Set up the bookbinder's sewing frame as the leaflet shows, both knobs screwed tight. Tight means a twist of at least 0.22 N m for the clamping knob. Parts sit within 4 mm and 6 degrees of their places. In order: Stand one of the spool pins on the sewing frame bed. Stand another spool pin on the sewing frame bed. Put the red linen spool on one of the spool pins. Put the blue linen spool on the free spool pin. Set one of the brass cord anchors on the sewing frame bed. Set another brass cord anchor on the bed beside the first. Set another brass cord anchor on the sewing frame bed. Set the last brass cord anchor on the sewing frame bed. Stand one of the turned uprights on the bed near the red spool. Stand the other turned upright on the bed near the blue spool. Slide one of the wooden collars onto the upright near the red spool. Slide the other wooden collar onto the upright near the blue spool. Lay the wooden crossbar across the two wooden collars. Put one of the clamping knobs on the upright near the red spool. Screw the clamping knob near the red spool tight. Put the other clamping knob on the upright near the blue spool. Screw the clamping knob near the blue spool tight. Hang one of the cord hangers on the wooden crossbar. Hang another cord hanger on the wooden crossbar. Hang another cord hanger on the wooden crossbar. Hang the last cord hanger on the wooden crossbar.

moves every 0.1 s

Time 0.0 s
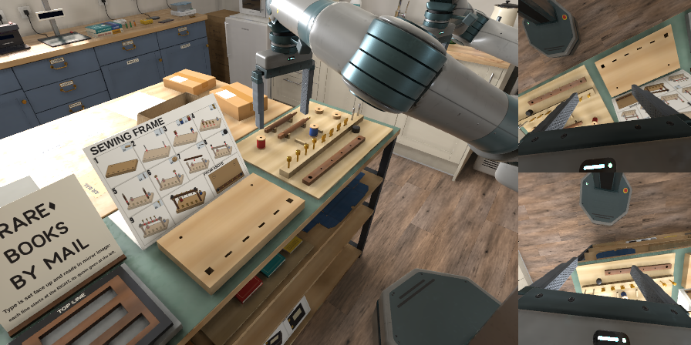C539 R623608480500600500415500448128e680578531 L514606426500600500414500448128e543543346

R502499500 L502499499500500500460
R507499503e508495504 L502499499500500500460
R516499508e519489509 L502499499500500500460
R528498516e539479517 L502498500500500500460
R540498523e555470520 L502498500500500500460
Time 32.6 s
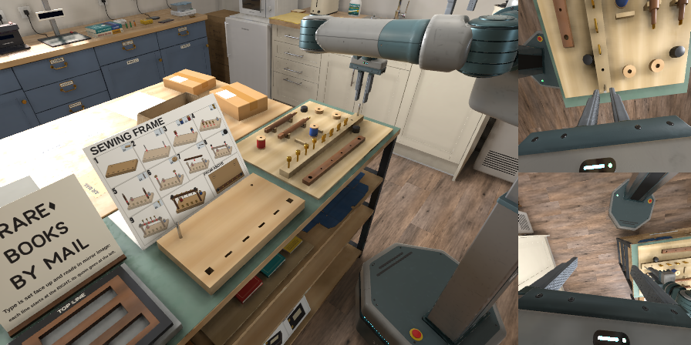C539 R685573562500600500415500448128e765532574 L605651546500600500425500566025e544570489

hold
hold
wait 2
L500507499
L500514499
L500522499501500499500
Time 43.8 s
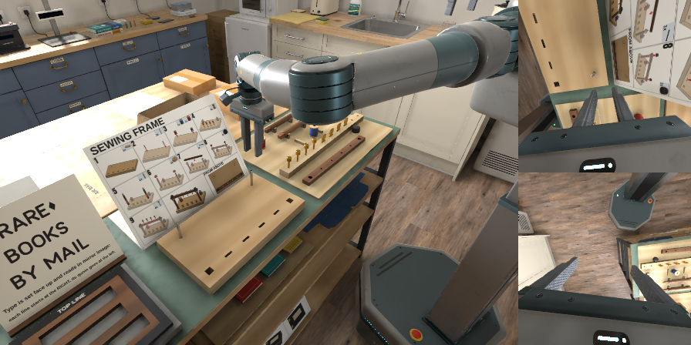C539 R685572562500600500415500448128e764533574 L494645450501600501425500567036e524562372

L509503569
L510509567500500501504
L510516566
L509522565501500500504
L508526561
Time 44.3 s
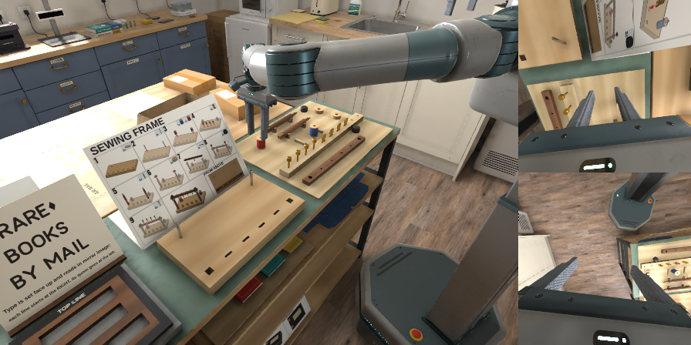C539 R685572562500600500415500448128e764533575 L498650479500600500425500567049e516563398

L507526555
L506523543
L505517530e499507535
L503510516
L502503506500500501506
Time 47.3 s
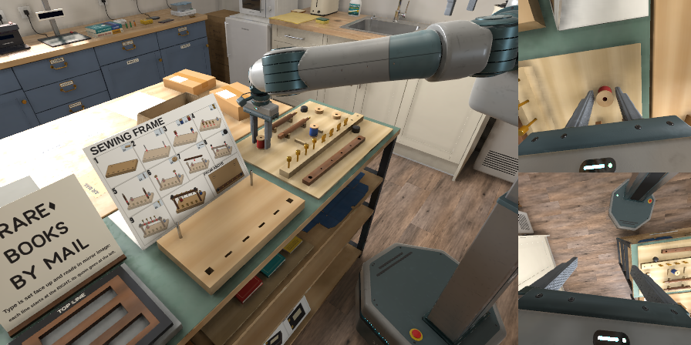C539 R685573562500600500415500448128e764533575 L501672498500600500425500566052e516572420

L501499499501500501460
L501499499500500500460
L501498500500500500490
L501498500500500500490
L501499500500500500490
hold
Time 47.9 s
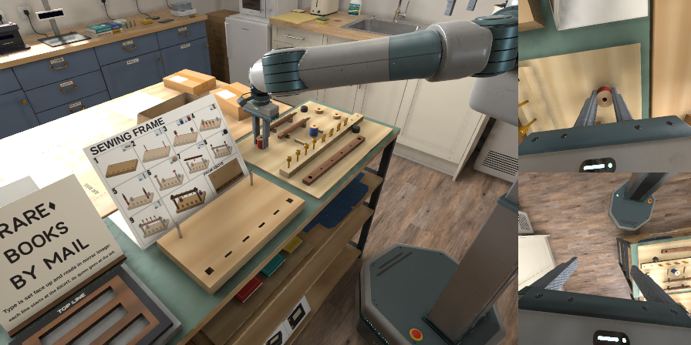C539 R685573562500600500415500448128e764533575 L501672498500600500425500567032e516572419

L501499499
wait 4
L501487499
L500474498
L497458493e498482490
L494450484e498477482
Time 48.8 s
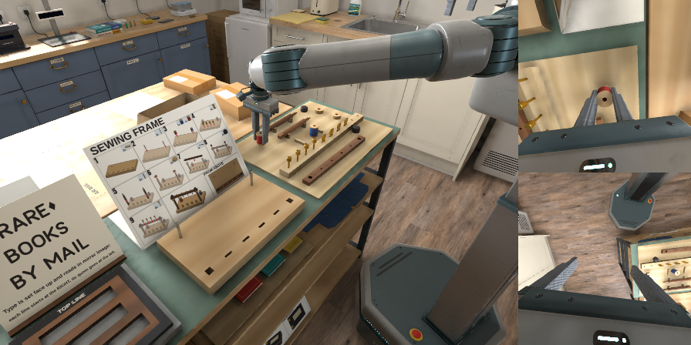C539 R685573562500600500415500448128e764533575 L500665497499600500425499567032e515569417

L489445473
L486445465
L483446459
L482447457
L481448455
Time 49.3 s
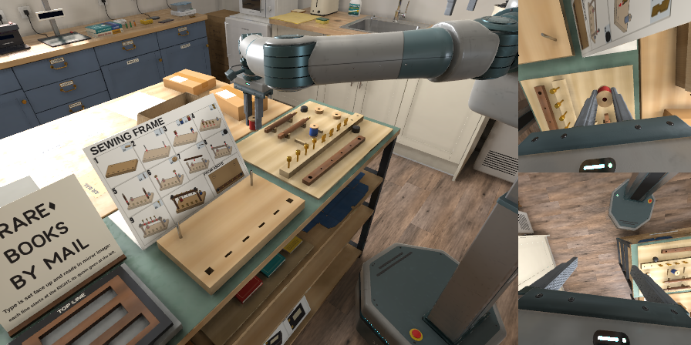C539 R685572562500600500415500448128e764533574 L494642483499600501425499567032e516561401

L481450454
L480461450
L478474447e510495464
L475491442e511499463
L474503439500499500500e512502464
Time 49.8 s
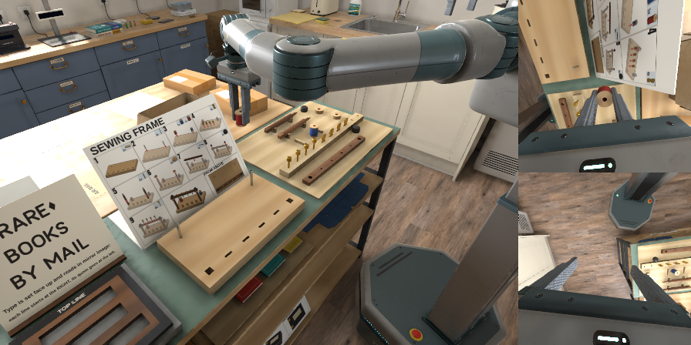C539 R685572562500600500415500448128e764533575 L484627461500600501425500567032e520558383

L473510437
L473512437
L473513437
L473513437
L473513437
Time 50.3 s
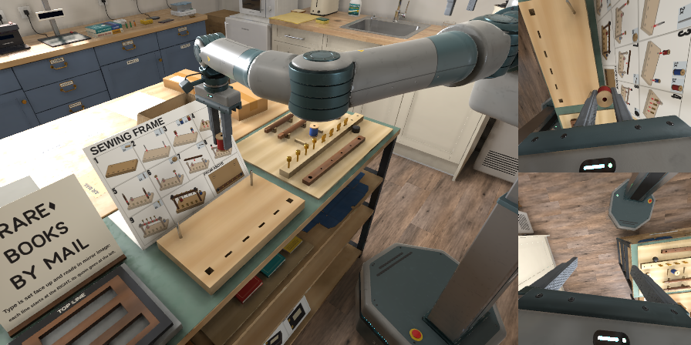C539 R685572562500600500415500448128e764533575 L471633434500600501425500566032e526560368

L473513437
L473513437
L473513436
L474513437
L474513438
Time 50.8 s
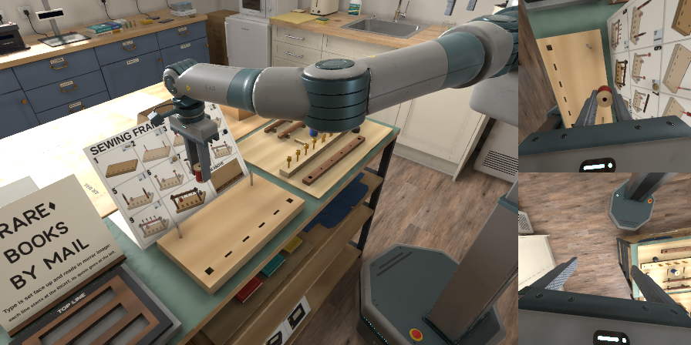C539 R685572562500600500415500448128e764533575 L459639407501600501425500566032e530561361

L475515441
L478517447499500501500
L485519461
L492518477
L497512490
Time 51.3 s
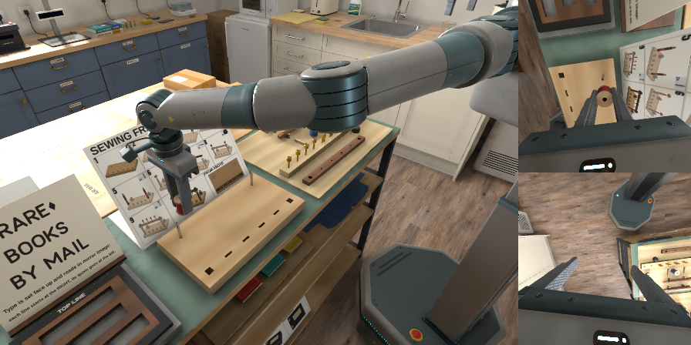C539 R685572562500600500415500448128e764533575 L450647387500600500425500566032e529561362

L500505496
hold
hold
hold
hold
hold
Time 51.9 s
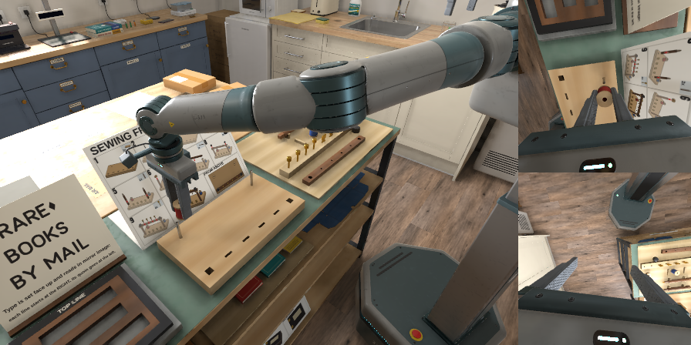C539 R685572562500600500415500448128e764533575 L449649386500600500425500566032e529561362

hold
L502498501
hold
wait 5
L499499497
L496500494
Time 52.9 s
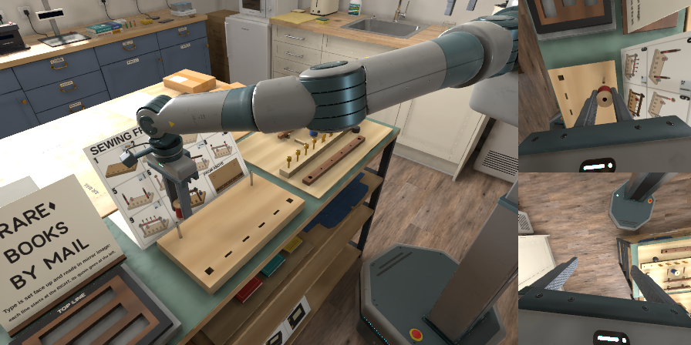C539 R685572562500600500415500448128e764533575 L449649386500600500425500566032e529561362

L493501492
L493502491
L494503493499500501500
L495503494
hold
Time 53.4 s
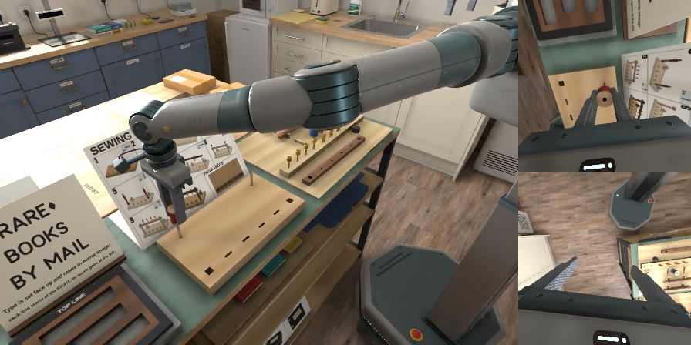C539 R685572562500600500415500448128e764533575 L446651383500600500425500566032e527562366

hold
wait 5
L502499499
hold
L502500498
L502500499
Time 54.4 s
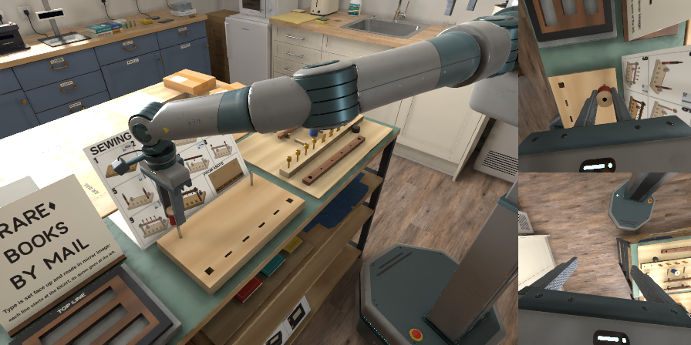C539 R685572562500600500415500448128e764533575 L446651383499600499425500566032e527562366

L502501499
L502501500
L502502500
L502502500
L502502499
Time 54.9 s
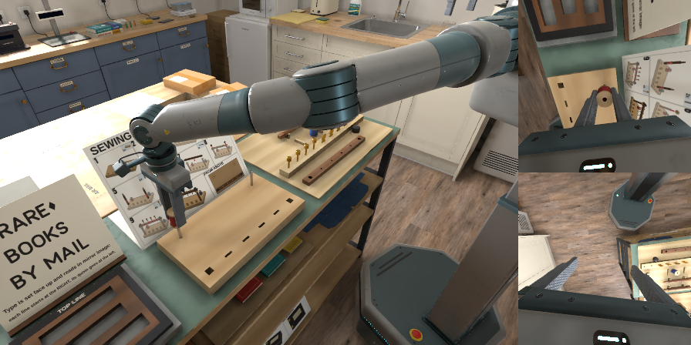C539 R685572562500600500415500448128e764533575 L446652383499600499425500566032e527562366

L501502499
L501502500
hold
hold
hold
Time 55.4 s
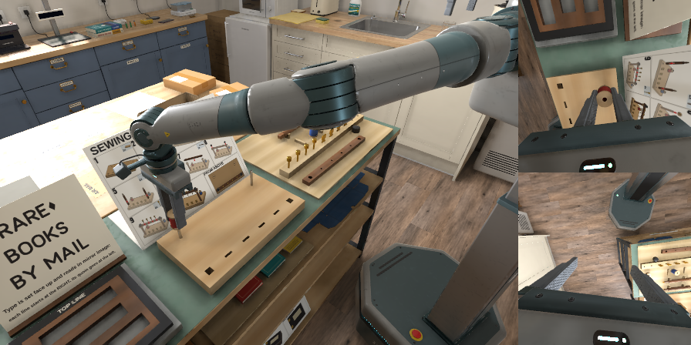C539 R685572562500600500415500448128e764533575 L446654383499600499425500566032e527563367

L502504500
L502509499
L502516499
L501519499
L501520500
